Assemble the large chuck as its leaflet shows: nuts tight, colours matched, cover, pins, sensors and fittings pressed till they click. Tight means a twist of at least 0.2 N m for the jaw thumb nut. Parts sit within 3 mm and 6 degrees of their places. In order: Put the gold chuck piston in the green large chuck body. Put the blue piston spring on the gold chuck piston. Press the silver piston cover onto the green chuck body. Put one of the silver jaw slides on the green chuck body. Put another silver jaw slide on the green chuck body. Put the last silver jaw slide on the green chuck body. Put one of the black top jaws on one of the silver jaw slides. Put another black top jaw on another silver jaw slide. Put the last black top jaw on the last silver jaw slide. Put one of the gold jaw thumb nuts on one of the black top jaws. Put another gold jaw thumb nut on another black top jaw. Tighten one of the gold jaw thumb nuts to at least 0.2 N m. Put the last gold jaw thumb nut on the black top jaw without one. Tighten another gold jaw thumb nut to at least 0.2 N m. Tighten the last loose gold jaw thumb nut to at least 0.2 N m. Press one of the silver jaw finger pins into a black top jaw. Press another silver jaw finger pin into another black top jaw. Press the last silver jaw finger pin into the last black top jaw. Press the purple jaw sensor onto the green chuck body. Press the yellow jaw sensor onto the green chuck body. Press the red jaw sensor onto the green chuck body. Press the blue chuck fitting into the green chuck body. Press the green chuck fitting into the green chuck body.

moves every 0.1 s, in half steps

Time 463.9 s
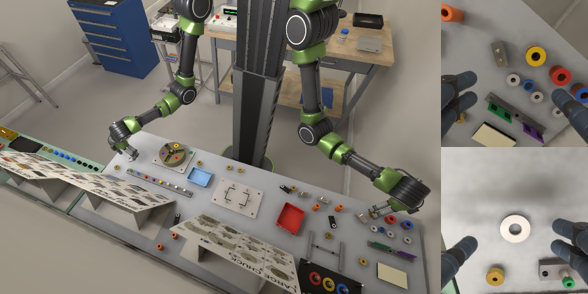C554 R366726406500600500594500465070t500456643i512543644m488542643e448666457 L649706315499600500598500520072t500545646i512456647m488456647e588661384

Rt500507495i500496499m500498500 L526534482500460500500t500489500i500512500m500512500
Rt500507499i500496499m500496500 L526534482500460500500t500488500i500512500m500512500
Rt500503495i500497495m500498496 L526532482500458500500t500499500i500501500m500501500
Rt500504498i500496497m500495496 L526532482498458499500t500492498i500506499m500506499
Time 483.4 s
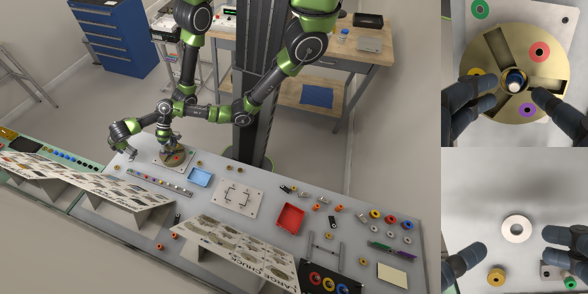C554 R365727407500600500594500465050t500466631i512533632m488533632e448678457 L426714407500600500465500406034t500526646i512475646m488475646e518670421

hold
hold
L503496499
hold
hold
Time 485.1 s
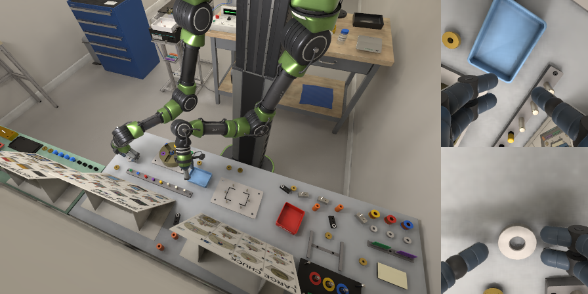C554 R365735407500600500594500465046t500468630i512531631m488531631e448678457 L456710367499600501504501400034t500526646i512475646m488475646e535678410

L603496418499466497500
L605496419500466500500
L607498425500466500500
L607500429500466500500
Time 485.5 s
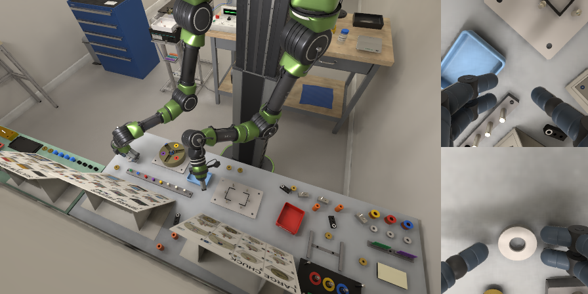C554 R365735407500600500594500465046t500468630i512531631m488531631e448678457 L473710354499600501523501403034t500526646i512475646m488475646e543680408

L607500434498464499500
L605500437499464497500
L604500441499464497500
L604500445499466497500
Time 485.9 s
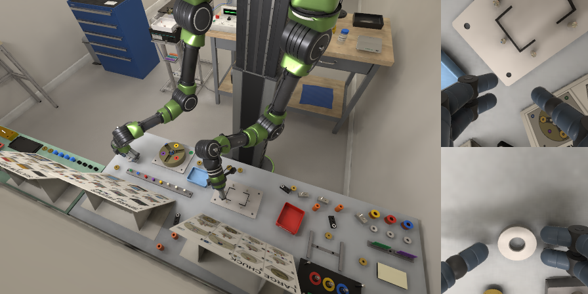C554 R366735407500600500594500465046t500468630i512531631m488531631e448678457 L490710343499600501542501409034t500526646i512475646m488475646e549681408

L610500446500464500500
L616500447500462500500
L622500449500460500500
L623500450498458499500
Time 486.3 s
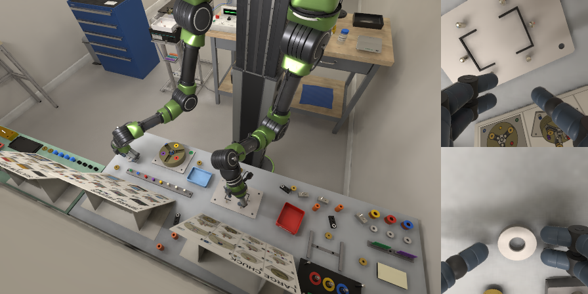C554 R366735407500600500594500465046t500468630i512531631m488531631e448678457 L508710334499600501561501421034t500526646i512475646m488475646e554682408

L623500452498458499500
L622502454499458497500
R502500501 L623504457499458497500
L622504458501458498500
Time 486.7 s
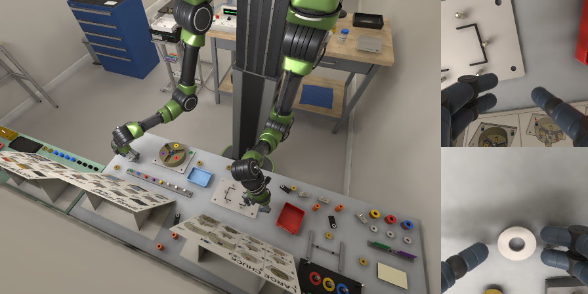C554 R366735407500600500594500465046t500468630i512531631m488531631e448678457 L528711326499600500578501437034t500526646i512475646m488475646e558682407

L624504459501458498500
L623504461501458498500
L625506465499458497500
L626508467498458499500
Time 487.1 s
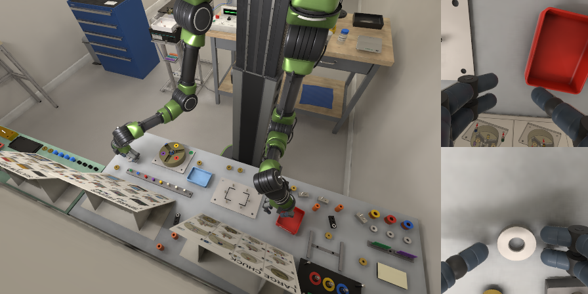C554 R366735406500600500594500465046t500468630i512531631m488531631e448678457 L549712319499600501591501458034t500526646i512475646m488475646e560682404

L630508469498458499500
L632506470498460499500
L630506473499462497500
L623506479501464498500
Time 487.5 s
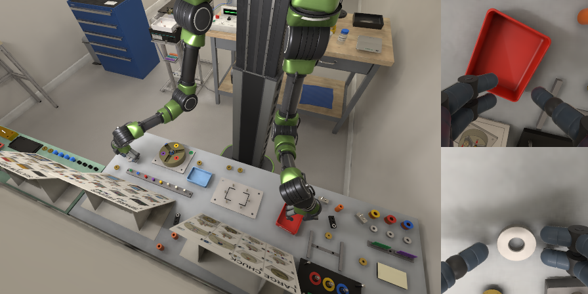C554 R366735406500600500594500465046t500468630i512531631m488531631e448678457 L570713314499600500598501480034t500526646i512475646m488475646e563681400

L620506484501464498500
L621508489501464498500
L624510491499466497500
L627510494499466497500
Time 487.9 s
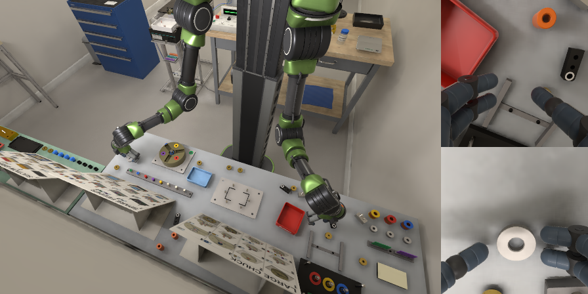C554 R366735406500600500594500465046t500468630i512531631m488531631e448678457 L590715311499600501600501501034t500526646i512475646m488475646e567680395

L629508499498466499500
L630506507498466499500
L630506511500466500500
L630506516501466498500
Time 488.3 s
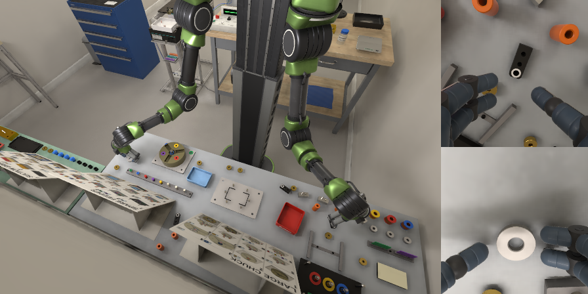C554 R366735406500600500594500465046t500468630i512531631m488531631e448678457 L612716311499600500598501520034t500526646i512475646m488475646e574678390

L624506519501466498500
L618508523501468498500
L611508527499470497500
L603508529499474497500
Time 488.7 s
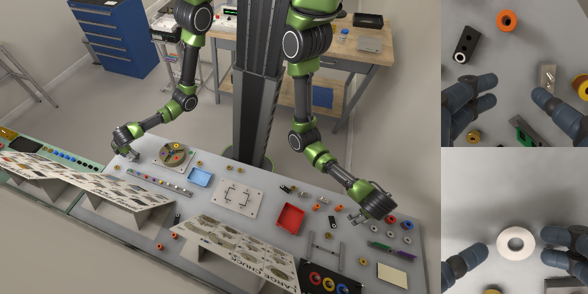C554 R366735406500600500594500465046t500468630i512531631m488531631e448678457 L632718315499600500592501538034t500526646i512475646m488475646e581675386

L576504523499482497500
hold
hold
L501498503500500500500
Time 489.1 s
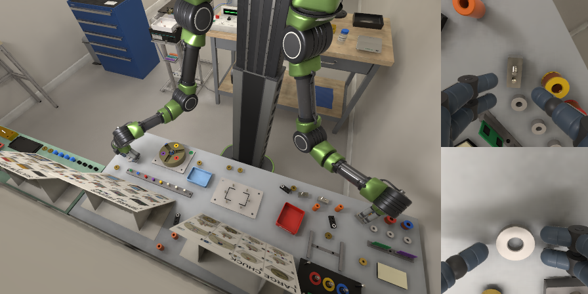C554 R366735406500600500594500465046t500468630i512531631m488531631e448678457 L642718317500600500589500546034t500526646i512475646m488475646e585674384

hold
hold
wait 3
L498498504
hold
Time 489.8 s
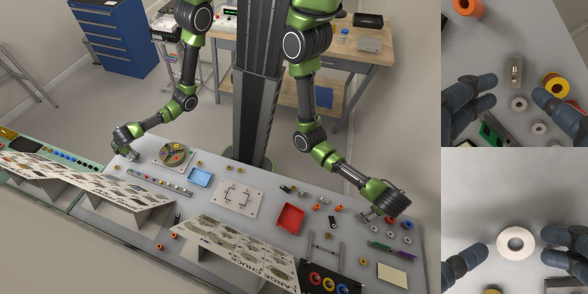C554 R366735406500600500594500465046t500468630i512531631m488531631e448678457 L641718317499600500589501545034t500526646i512475646m488475646e585674384

hold
L498498504
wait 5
R501502503
hold
R501504503
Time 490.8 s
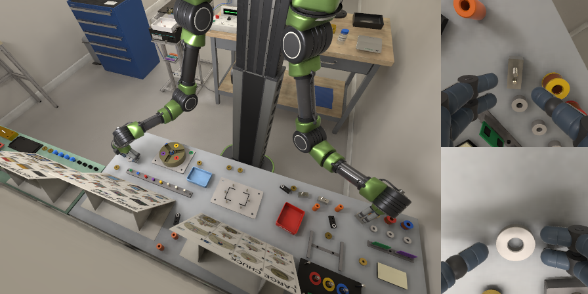C554 R366735406500600500594500465046t500468630i512531631m488531631e448678457 L641718317499600500589501545034t500526646i512475646m488475646e585674385

hold
R499504502
hold
R499504502
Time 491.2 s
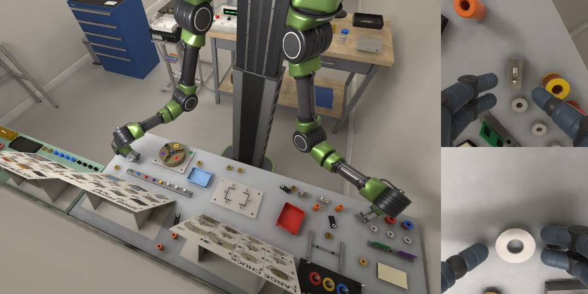C554 R366736406500600500594500465046t500468630i512531631m488531631e448678457 L641718317499600500589501545034t500526646i512475646m488475646e585674385

hold
hold
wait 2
R499502502
hold
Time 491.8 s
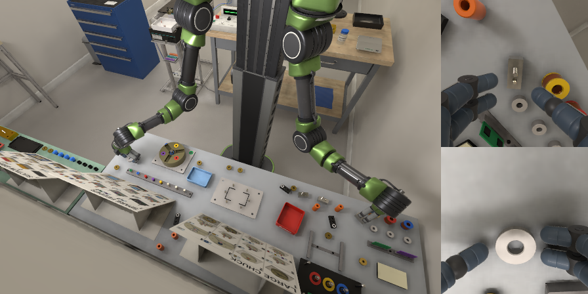C554 R366737406500600500594500465046t500468630i512531631m488531631e448678457 L641718317499600500589501545034t500526646i512475646m488475646e585674385

R499502502
R501502503
R501504503
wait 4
Rt500504500i500495500m500496500
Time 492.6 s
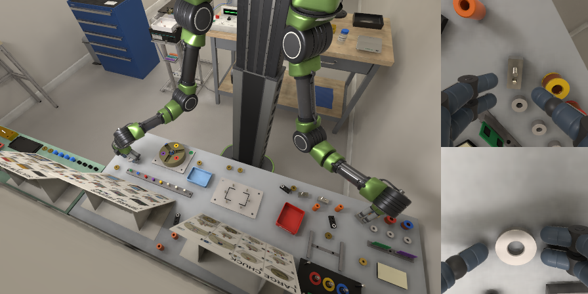C554 R366737406499600500594501465046t500468629i512531631m488531631e448678457 L641719317499600500589501545034t500526646i512475646m488475646e585674385

R501502503t500505500m500495500
Ri500495500m500495500
Rt500505500i500495500m500495500
Rt500505500i500495500m500495500
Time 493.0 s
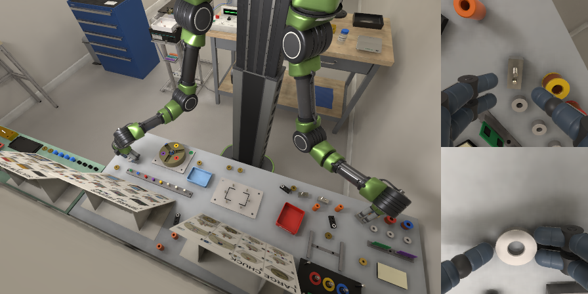C554 R366737406499600500594501465035t500473629i512525631m488525631e448678457 L641718317499600500589501545034t500526646i512475646m488475646e585674385

Rt500505500i500495500m500495500
Rt500505501i500495500m500495500
Rt500501500i500499499m500499499
Rt500502498i500498498m500498498
Rt500503498
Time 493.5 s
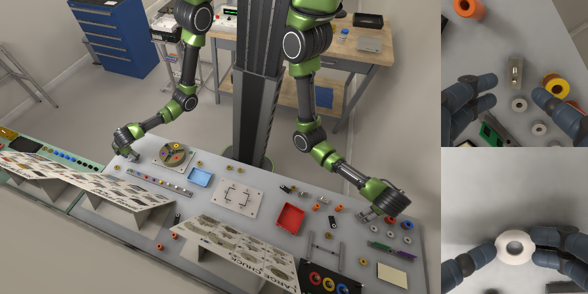C554 R366737406499600500594501465030t500475629i512522631m488523631e448678457 L641718317499600500589501545034t500526646i512475646m488475646e585674385

Rt500504498i500497499m500497499
R499494502
R499488502
R499482502
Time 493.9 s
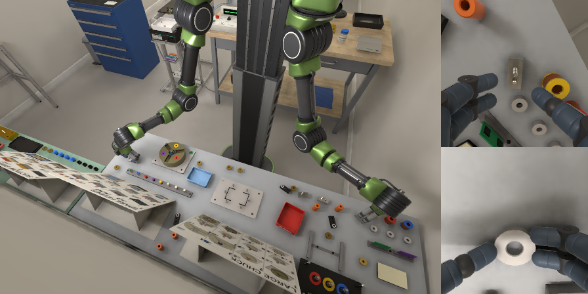C554 R366737406500600500594500465030t500476629i512522631m488523631e448678457 L641718317499600500589501545034t500526646i512475646m488475646e585674385

R499478502
R501476503t500502500
R501476503t500502500i500498499m500498499
R499500502t500503502i500496501m500496501
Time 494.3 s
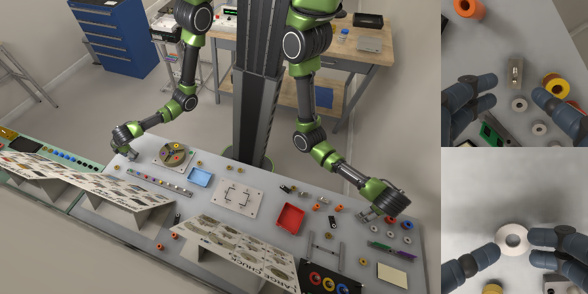C554 R366733406500600500593500465023t500479628i512519630m488520630e448678457 L641718317499600500589501545034t500526646i512475646m488475646e585674385

Ri500496501
Rt500503501i500496501m500496501
Rt500504500i500495500m500495500
Rt500505500i500495500m500495500
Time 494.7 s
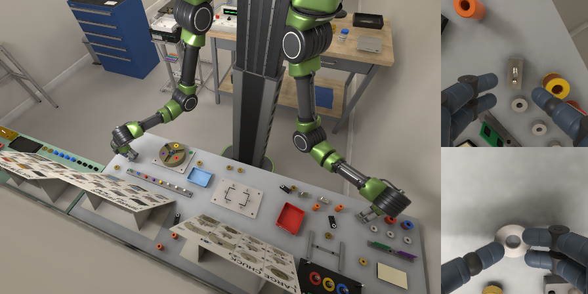C554 R366734406500600500594500465015t500483629i512515631m488515631e448678457 L641718317499600500589501545034t500526646i512475646m488475646e585674385

Rt500505500i500495500m500495500
Rt500505500i500495500m500495500
Rt500505500i500495500m500495500
Rt500505500i500495500m500495500
